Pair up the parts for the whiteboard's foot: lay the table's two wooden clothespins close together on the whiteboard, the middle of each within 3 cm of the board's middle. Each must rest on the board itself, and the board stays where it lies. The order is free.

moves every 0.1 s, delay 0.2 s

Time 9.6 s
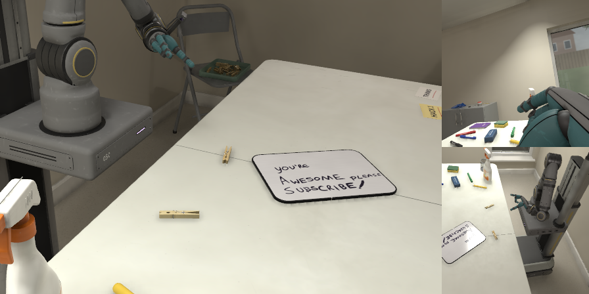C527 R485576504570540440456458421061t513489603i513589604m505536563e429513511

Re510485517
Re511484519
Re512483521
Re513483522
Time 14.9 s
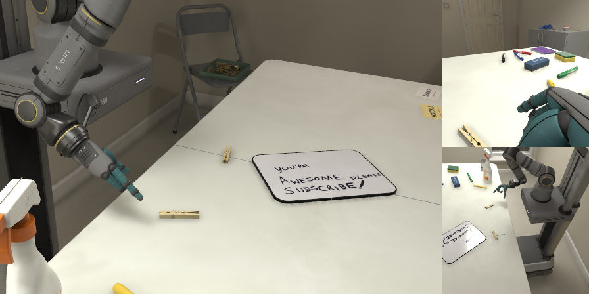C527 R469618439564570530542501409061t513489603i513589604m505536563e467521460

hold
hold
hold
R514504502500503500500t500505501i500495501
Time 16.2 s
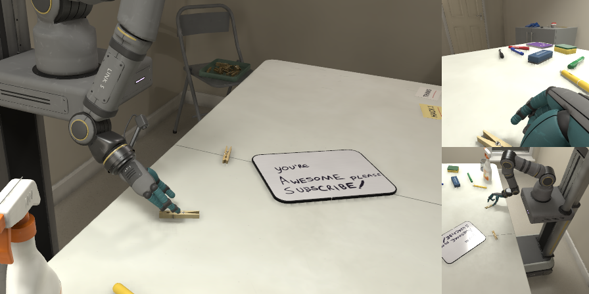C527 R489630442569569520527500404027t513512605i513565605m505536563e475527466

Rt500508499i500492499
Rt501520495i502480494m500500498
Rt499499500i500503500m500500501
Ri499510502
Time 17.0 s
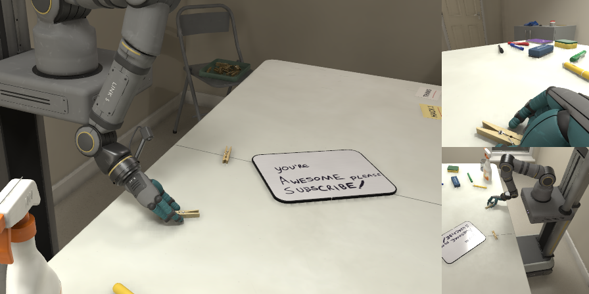C527 R490635443570569519527500404016t514519604i513559605m505536562e476532466

Ri500495500
Ri500496499m500500499
Rt499506498i500493498m500500497
Rt499506498
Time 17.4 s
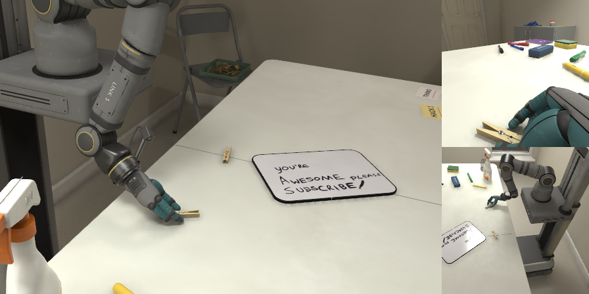C527 R490635442570569519527500404011t514523604i513557605m505536563e476532466

Rt499505499m500500497
Ri500498500m500500497
Rt499501500i500499500
Rt499503500i500498500m500500497
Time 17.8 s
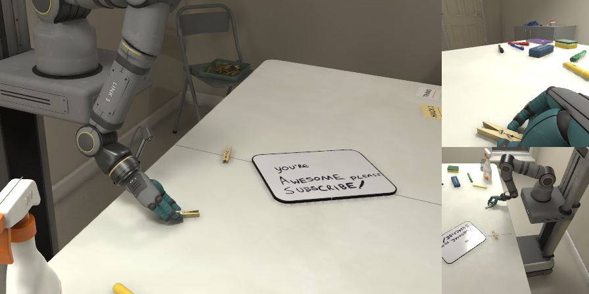C527 R491635443569569519527500404004t514527603i513552604m505536559e476532466

Ri500497499
R501500500m500500498
R501497500t499504499i500496499m500501498
R501493500
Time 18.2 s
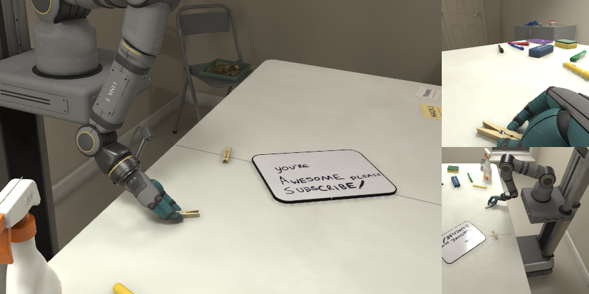C527 R490635443569569519527500404004t514528604i513551604m505536556e476532466

R502485501t500503499i501497500
R504477502t500501500i500499500m500500501
R509471505m500500502
R512470507t500502500i500498500
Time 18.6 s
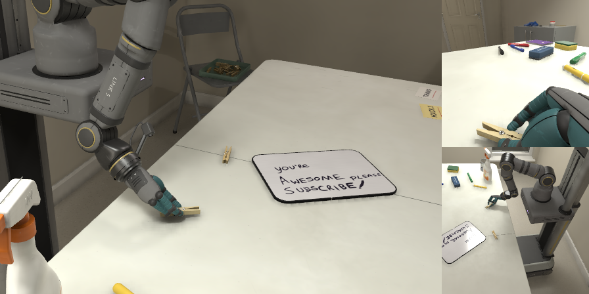C527 R491632443569569519527500404004t513528604i513552605m505537554e476530466

R510479506m500500502
R506489504
Rt501503499i501496499
hold
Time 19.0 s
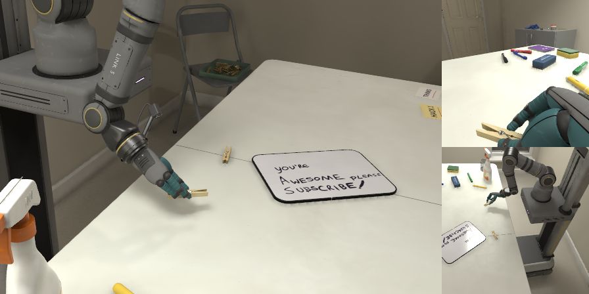C527 R494624445569570519527500404004t513528604i513552605m505537556e474519471

Ri500496499
R502499501
R514495507500498500500
R529491515500496499500
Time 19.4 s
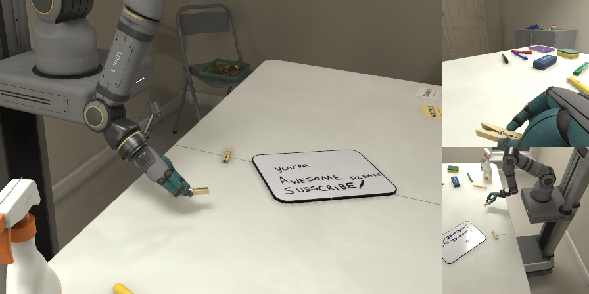C527 R494623445569569519527500404004t514528604i513551605m505537557e474518471

R543489523501494499500e504485524
R552489529501493499500
R556490531501493499500
R558492533501492499500
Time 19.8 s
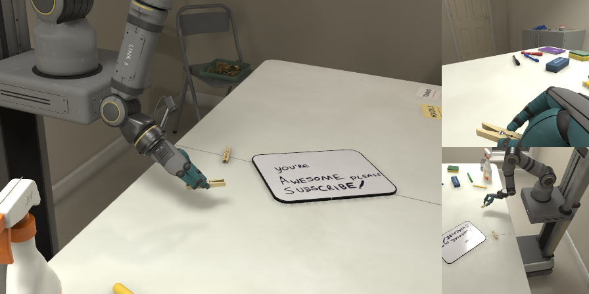C527 R505620451569569523531500405004t514528604i513551605m505537557e475515475

R558493533501492498500
R558495532501492498500
R558497532501492498500
R558499532500492499500t500504499
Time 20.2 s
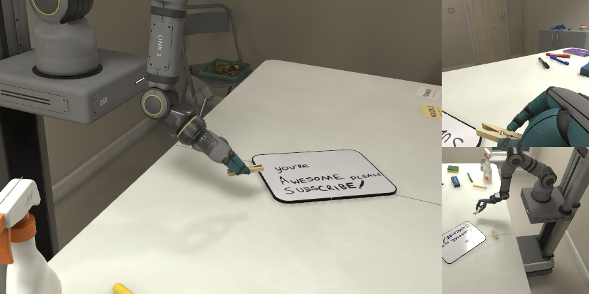C527 R525618462568567530540500408004t514528604i513551605m505537557e476511484

R558501532501492499500i501495499
R557503532501492499500t500505499m500500499e512516517
R557507532501492498500i501494498
R556510532500492498500t501506499m500500498
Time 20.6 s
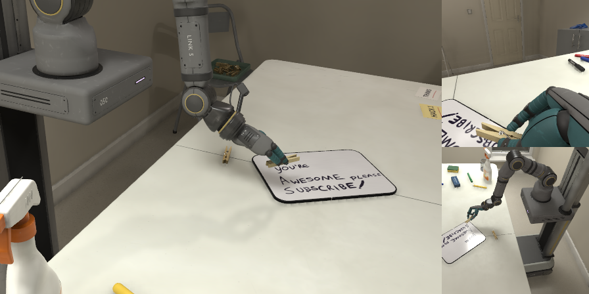C527 R545618473565566537549501413003t514528604i513551605m505537557e479514489

R552514529500492498500
R546518525501493499500
R535521518501493499500
R525521513501494499500
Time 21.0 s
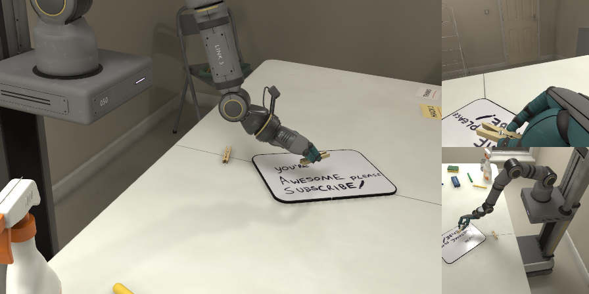C527 R565621485563565544557500418003t514528604i513551605m505537555e484522494

R513515506
hold
hold
Rt500503499i500497499
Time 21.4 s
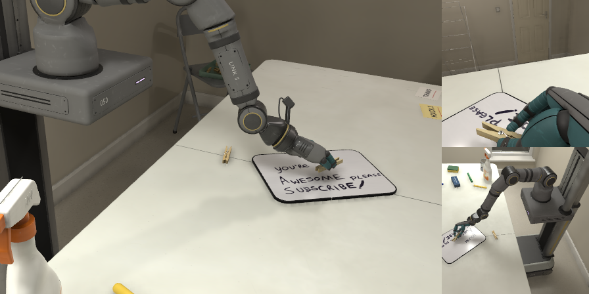C527 R573628489560564548562500422003t514528604i513551605m505537555e487533494

Rm500500501
Rm500500502
hold
hold
R500499499
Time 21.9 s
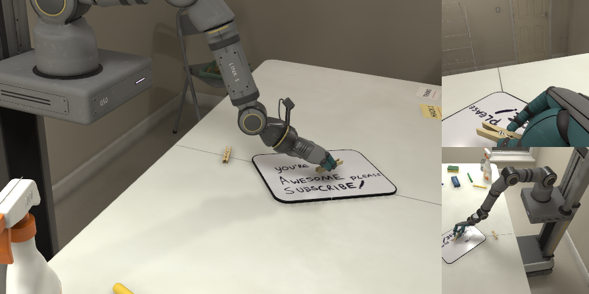C527 R573628489560563548562500422004t514528604i513551605m505537556e487534494

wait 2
R500504498500497500500
R500508497500494500500
R500511497500492500500
R500511498500492499500
R500509498
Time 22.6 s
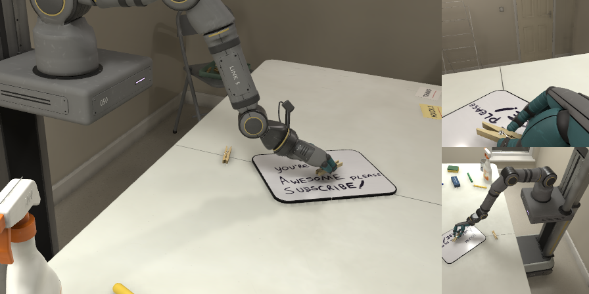C527 R573630488558564551565500424004t514528604i513551605m505537556e487535492

R499507499500497500500t500503499i500497499
Rt500501500i500499500
R499502500t500499500i500501500
R500501500t500498500i500501500
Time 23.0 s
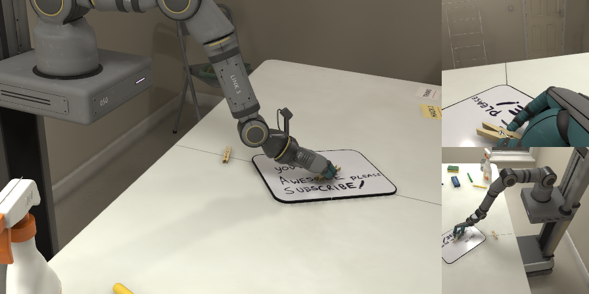C527 R573633488555563554570500428004t514528604i513551605m505537556e487539489

Rt500498500i500502500
Rt500497500i500503500
Rt500495500i500504500m500500501
Rm500500502
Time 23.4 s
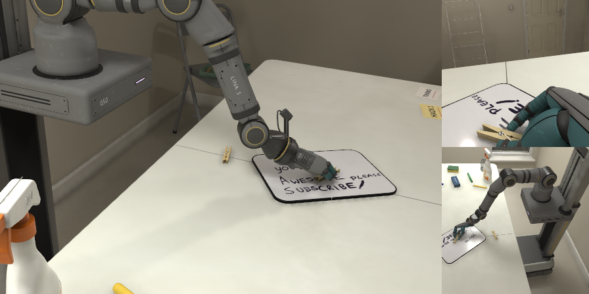C527 R573633488555564554570500429007t514526604i513553605m505537557e487540489

hold
Rt499499500m500500502
Rm500500502
R500495499
R499490499i500501500m500500502
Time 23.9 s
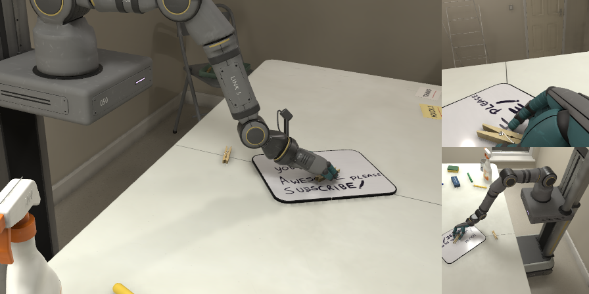C527 R573633488555564554570500429013t513521604i513557605m505537559e487540489

R497481500m500500502
R493475500t500497500i500503500
R483467501500496500500t500491500i500508500m500500501
R470465501499491500500t500489500i499510500m500500501e487457494
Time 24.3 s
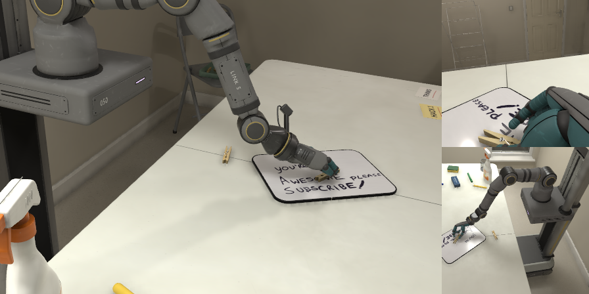C527 R573629488555564554570500428014t513521605i513558605m505537561e487537489

R456468502499487501500
R446475502499484501500i500504500
R440483503499483501500
R437490503499482501500
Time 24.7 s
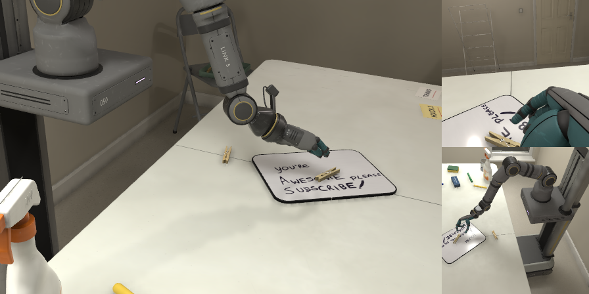C527 R562618489549565558577499436029t513511605i512567605m505537562e483523487

R436496503499482501500
R436501503499481501500e489488489
R437506503499481501500
R438509503498481502500
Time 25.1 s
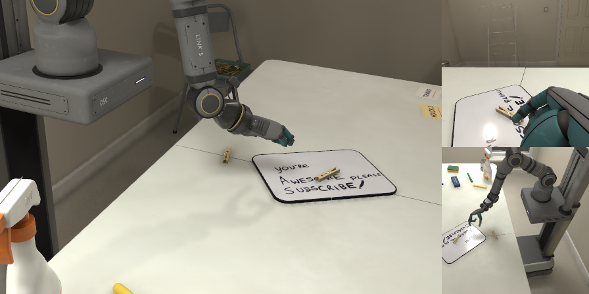C527 R540615491536566565588499453030t513510605i513568605m505537562e477513482

R442513503498482502500
R448514503499482502500
R458516502499483501500
R468515501499486501500
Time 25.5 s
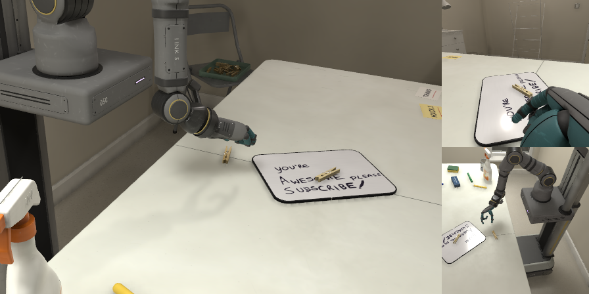C527 R519618492521569570596499473030t513510605i513568605m505537562e474512479

R481510501500491501500
R491505500
R498501500500498500500
hold
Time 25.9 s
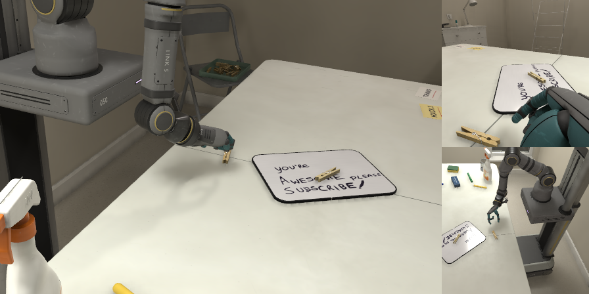C527 R508623493509569571599500487030t513510605i513568605m505537562e475516475

hold
R507503515t500504500i500497500
R514508529t500506500i500495500
R518515539t500506500i500495500
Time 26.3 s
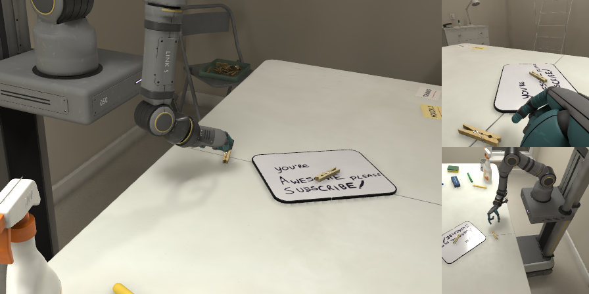C527 R508623493509570571599500488030t513510605i513568605m505537562e475516475

R518521538t500501500i500498500e516518516
R513524528t500504500i500496500m500500499
R508524517t500501500i500498500m500499500
R503520507t500503500i500497500m500499500
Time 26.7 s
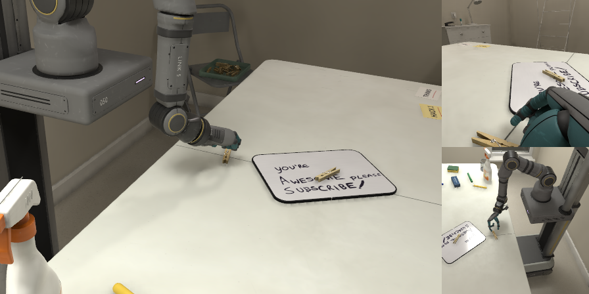C527 R514629506508569572599500489023t513515605i513564605m505537562e479519479

R501514502t500507499i500493499m500500498
Rt500501500i499500500m500501500
Rt500499500i500502500
Rt499497500
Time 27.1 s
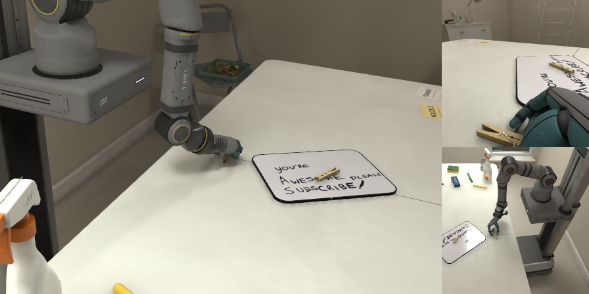C527 R515635509508569572599500488015t513520604i513558605m505536561e482527480

Rt499496500i500503500m500500501
Ri499503501
Rt498501501i499500501
R500501500t499504500i500497500
R500501501t499505500i500495500
Rt499502500i500498500
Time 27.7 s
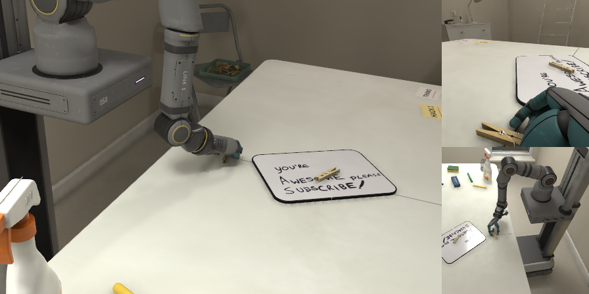C527 R515635509509569571599500488018t514518604i513560605m505537562e482527480

Rt499505499i500495499m500500499
Rt499507498i500493498m500500497
hold
Rm500500497
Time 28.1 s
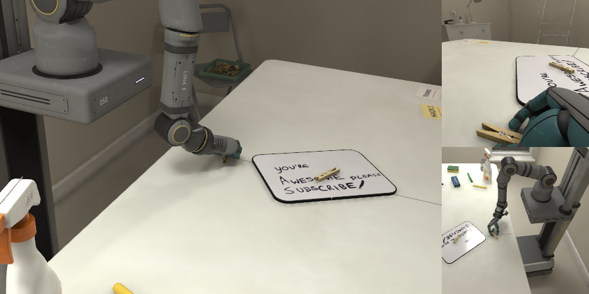C527 R515635509509569571599499488013t514521605i513558605m505537562e482527480

Rm500500497
Rt499501500
Rt499500501i500500501m500500497
Rt499499501i500501501m500500499
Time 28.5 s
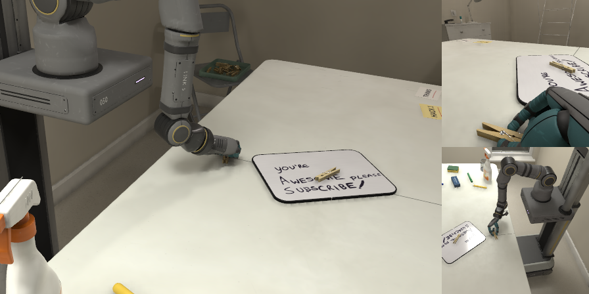C527 R515636509509569571599500488005t514527603i513552604m505537558e482527481

R500498499t499500500i500500501
R500495500t499501500i500499500
R501489499
R503481499m500500501
R507474498t500502500i500498500
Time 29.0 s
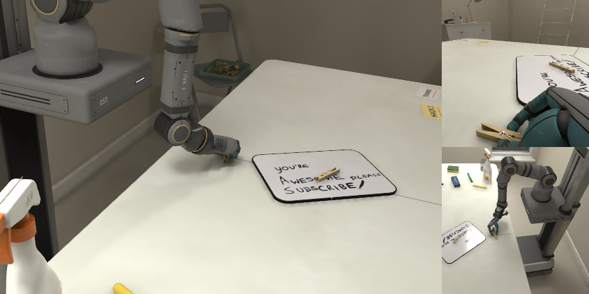C527 R515635509509570571599500488005t513527604i513552605m505537556e482527481

R512469496
R513473496
R509484497i500497499
R504493499t500503499
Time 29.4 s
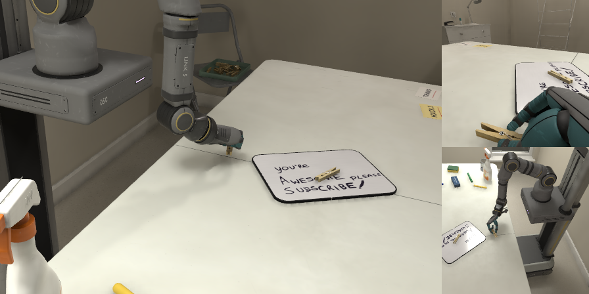C527 R517627508509570571599500488004t513527604i513552605m506537557e480519482

hold
hold
Rt500502500
R507497497501503500500
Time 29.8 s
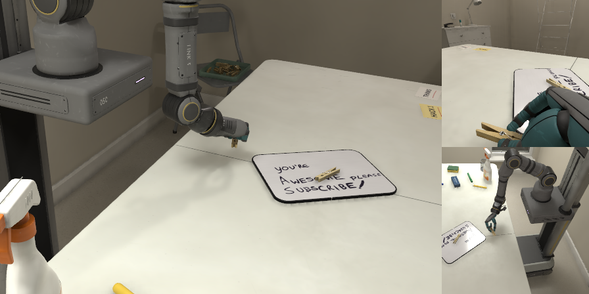C527 R520623508509570571599500488004t513528604i513551605m506537557e478516482

R520491494501508500500
R535486491501515499500
R547485488501520499500e499494509
R554488487502522499500e503500510
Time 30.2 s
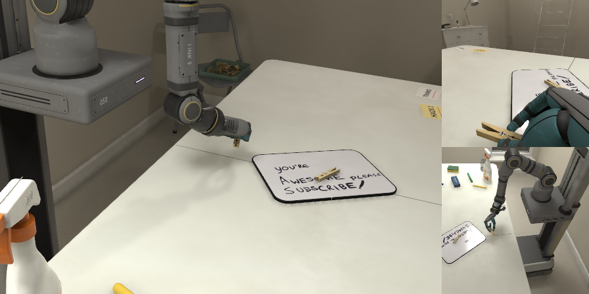C527 R522622507511569572599500485004t513527604i513551605m506537557e478515482

R558492486502523499500e506504511
R559497485502524498500t500504499i501497499e509511511
R559503486502525498500i501496499m500500499e512518512
R555511486502525498500t500505498i501495499e515525514
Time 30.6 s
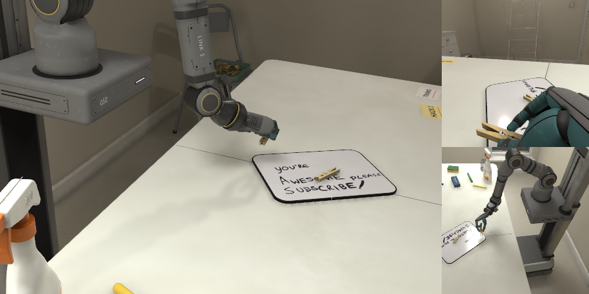C527 R540618502529567568592500462004t513528604i513551605m506537557e478514485

R549518489502524499500t500506498m500500498e517530518
R538523491502523499500
R526525494502521499500
R515521496501516499500t501505499m500501499
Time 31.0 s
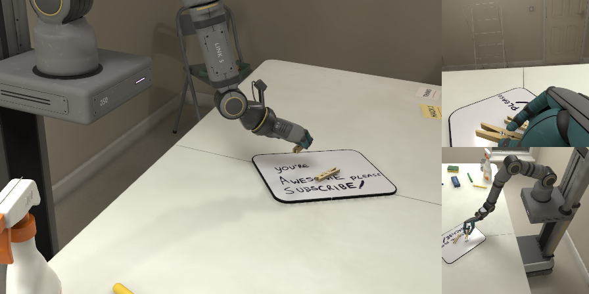C527 R560620497548565559578499437003t513528604i514551605m506537556e483522489

R507513498
R502506499
Rt500503499i500496499
R499500500500501500500t500502499i500497499m500499501
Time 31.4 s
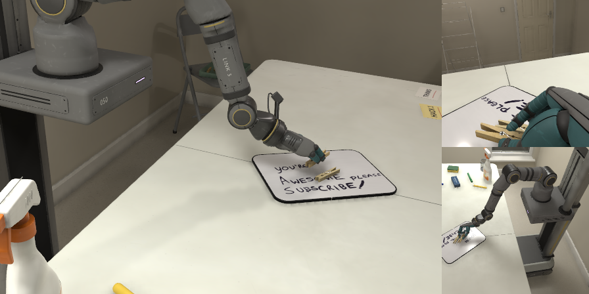C527 R568627496559563550564500423003t513529604i514551605m506538555e487530495

Rm500499502
hold
hold
R499508498500498500500
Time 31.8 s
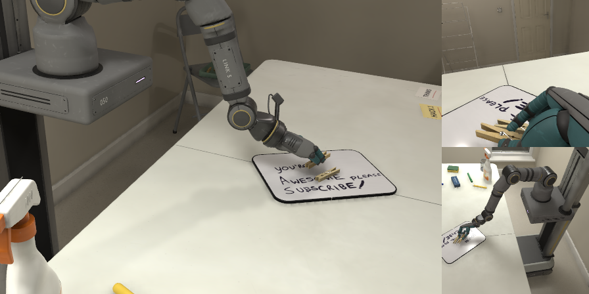C527 R568628496560563549563500422004t513528604i513551605m506537555e487531495

R499515498500496500500
R499516498
R499511499i500498500m500500501
R500506499t500501500i500499500m500500501
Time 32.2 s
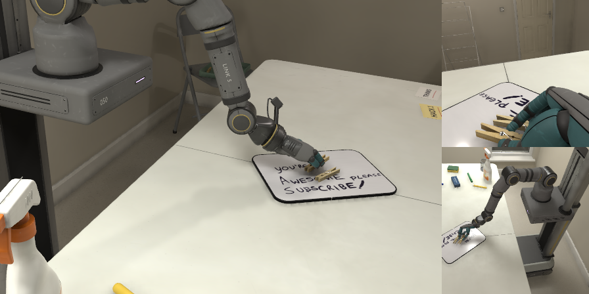C527 R568631495559563550565500424004t513528604i513551605m506537556e487533494

Rt500499500i500501500m500500499
R500501499t500498500m500500499
R499500500t500498500i500502500
Rt500497500i500503500
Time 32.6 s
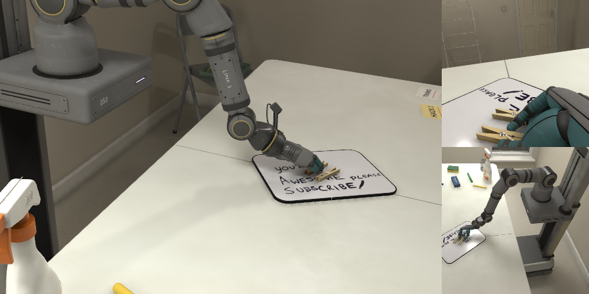C527 R568633495559563551565500424005t513527604i513552605m506537556e488536494

Rt500497500i500503500m500500501
Rt500497500i500503500m500500502
hold
Rt500498500m500500502
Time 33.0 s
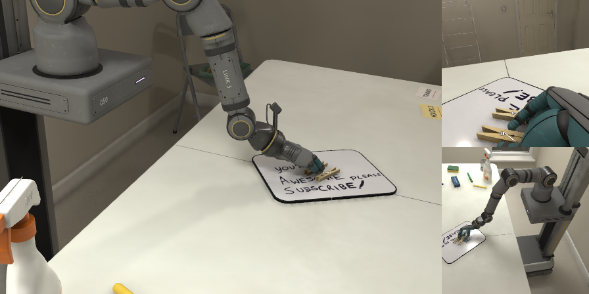C527 R568634496559563551565500424010t513523604i513556605m506537557e488536494

Rt500498501
R499495499i499501500m500500502
R499490499
R498482499m500500502
R496475500t500498500i500502500
R489466500t500492500i500508500m499500502
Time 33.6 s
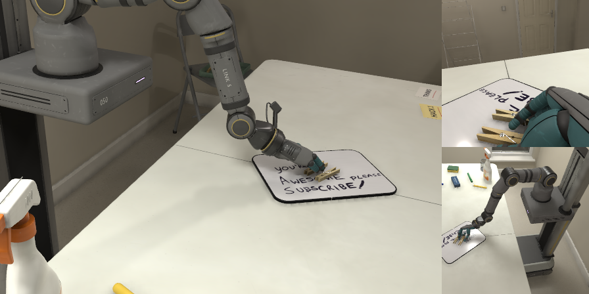C527 R567632495559563550565500424013t512521605i513557605m506536559e487534494

R480458501499500501500t500487500i500513500
R469455501t500483500i500517500
R460457502498500502500t500482500i500517500m500500501e476449506
R455463502t500482499i500517499e474453506
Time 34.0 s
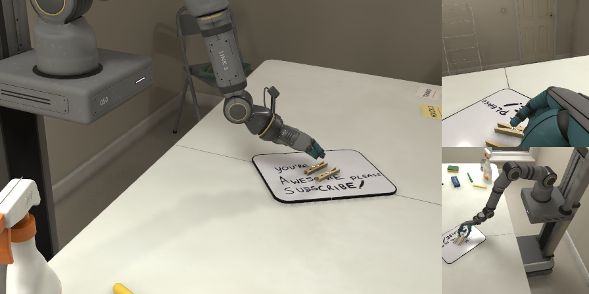C527 R564622496559564550565500424024t512514605i512565605m505536561e485523494

R454469502499499502500t501486498i501513498e473459506
R458475502499499502500
R464482501
R477489501
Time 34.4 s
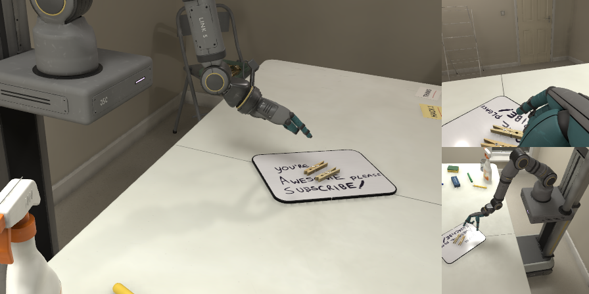C527 R550608496557566549565500424056t512493604i512587604m505536562e476507496

hold
hold
R500500500500500500500
hold
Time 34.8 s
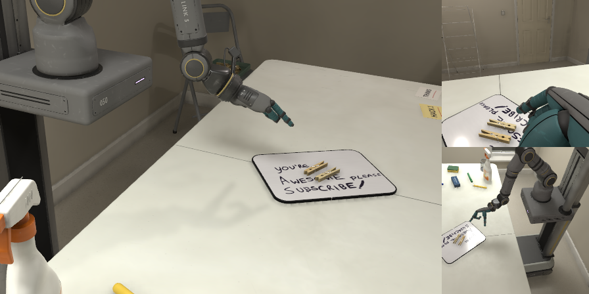C527 R540604497556567549565500424059t513489603i513586605m505536562e471500496

hold
hold
R500499499
hold
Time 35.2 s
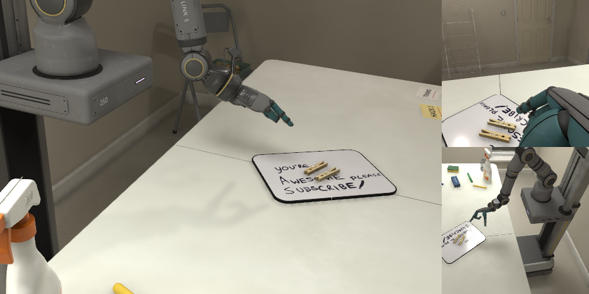C527 R540604497556567548565500424059t513489603i513586605m505536562e471500496

hold
hold
hold
hold
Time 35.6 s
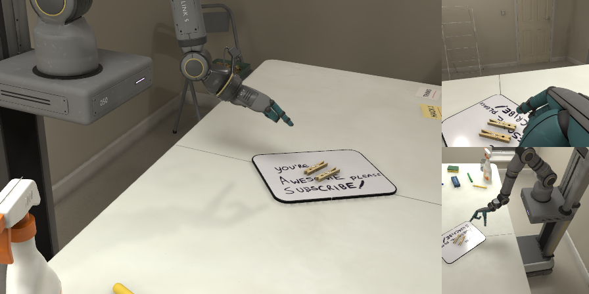C527 R540603497556567549565500424059t513489603i513586605m505536562e471500496

done
